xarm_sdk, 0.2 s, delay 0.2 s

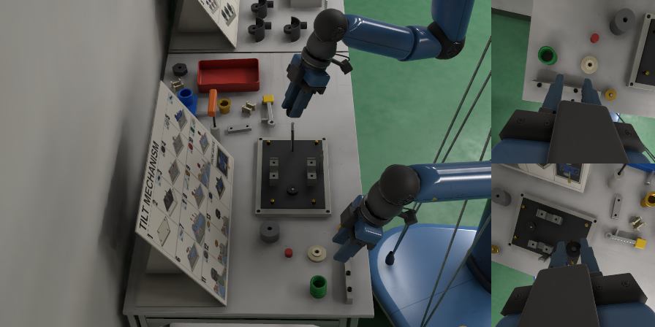R 464 -234 149, 42 3 -91, 8 -100 0, 26. L 523 128 81, 39 -18 -90, -42 -91 0, 35. Base. Camera 999 860 1286, -24 -63 -74, -92 39 -4
right.set_servo_cartesian([464.0, -234.1, 149.1, 179.7, -25.0, 4.6])
right.set_gripper_position(234)
left.set_servo_cartesian([523.2, 128.2, 81.1, 180.0, -25.3, -25.0])
left.set_gripper_position(313)
base.move(0.0, 0.0, 0.0)

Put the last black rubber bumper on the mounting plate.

right.set_servo_cartesian([467.6, -222.9, 136.8, 180.2, -25.1, 4.7])
right.set_gripper_position(153)
left.set_servo_cartesian([523.2, 128.0, 81.2, 179.9, -25.3, -25.0])
base.move(0.1, -0.1, 0.0)
